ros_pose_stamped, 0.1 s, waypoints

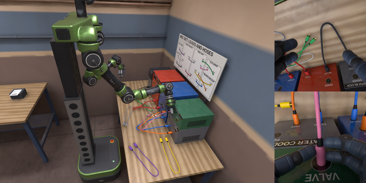R 656 -215 215, 11 0 -99, -1 100 0, 8, tips 0 -13 129, 12 12 130, -12 13 130. L 331 393 275, 19 -9 -98, 42 91 0, 70, tips 0 44 144, 12 -43 145, -12 -43 145. Base. Camera 164 -1067 1061, 19 80 -56, 98 -20 4
right_pose: {position: {x: 0.6564, y: -0.2147, z: 0.2149}, orientation: {x: -0.007, y: 0.998, z: 0.002, w: 0.055}}
right_gripper: {position: 0.0083}
right_thumb: {thumb_x: 0.0000, thumb_y: -0.0132, thumb_z: 0.1286}
right_index: {index_x: 0.0115, index_y: 0.0117, index_z: 0.1298}
right_middle: {middle_x: -0.0115, middle_y: 0.0128, middle_z: 0.1305}
left_pose: {position: {x: 0.3314, y: 0.3932, z: 0.2750}, orientation: {x: 0.216, y: 0.971, z: -0.023, w: 0.102}}
left_gripper: {position: 0.0704}
left_thumb: {thumb_x: 0.0000, thumb_y: 0.0444, thumb_z: 0.1439}
left_index: {index_x: 0.0115, index_y: -0.0430, index_z: 0.1452}
left_middle: {middle_x: -0.0115, middle_y: -0.0432, middle_z: 0.1450}
base: {forward: 0.0000, left: 0.0000, turn_left: 0.000}

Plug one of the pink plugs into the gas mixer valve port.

right_pose: {position: {x: 0.6547, y: -0.2144, z: 0.2142}, orientation: {x: -0.003, y: 0.998, z: 0.002, w: 0.057}}
right_gripper: {position: 0.0211}
right_thumb: {thumb_x: 0.0000, thumb_y: -0.0200, thumb_z: 0.1287}
right_index: {index_x: 0.0115, index_y: 0.0180, index_z: 0.1299}
right_middle: {middle_x: -0.0115, middle_y: 0.0183, middle_z: 0.1305}
left_pose: {position: {x: 0.3317, y: 0.3941, z: 0.2743}, orientation: {x: 0.218, y: 0.970, z: -0.024, w: 0.104}}
left_gripper: {position: 0.0705}
left_thumb: {thumb_x: 0.0000, thumb_y: 0.0445, thumb_z: 0.1439}
left_index: {index_x: 0.0115, index_y: -0.0431, index_z: 0.1451}
left_middle: {middle_x: -0.0115, middle_y: -0.0433, middle_z: 0.1449}
base: {forward: 0.0000, left: -0.0004, turn_left: 0.000}
